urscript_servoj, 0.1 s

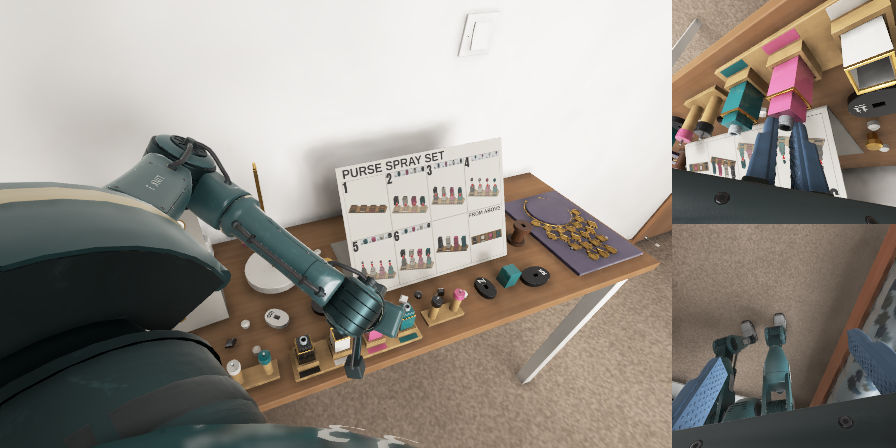R joints -21 137 35 116 -49 77 -137, 373 -242 413, 0 0 -100, 0 -100 0, 110. L joints 66 55 -108 127 19 -77 -74, 395 228 96, 54 14 -83, -25 97 0, 12. Torso joints 450. Base. Head 42 42. Camera 92 56 625, 55 50 -67, 67 -74 0
servoj([-0.3645, 2.3838, 0.6030, 2.0181, -0.8498, 1.3387, -2.3843]) # right
rq_move(0) # right
servoj([1.1510, 0.9593, -1.8887, 2.2241, 0.3384, -1.3426, -1.2930]) # left
rq_move(227) # left
set_torso([0.450])
set_base([0.000, 0.000, 0.0000])
set_head([0.7331, 0.7326])

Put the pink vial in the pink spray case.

servoj([-0.3665, 2.3847, 0.6033, 2.0163, -0.8496, 1.3385, -2.3851]) # right
servoj([1.1324, 0.9489, -1.8951, 2.2021, 0.3193, -1.3281, -1.2825]) # left
rq_move(255) # left
set_head([0.7318, 0.7326])
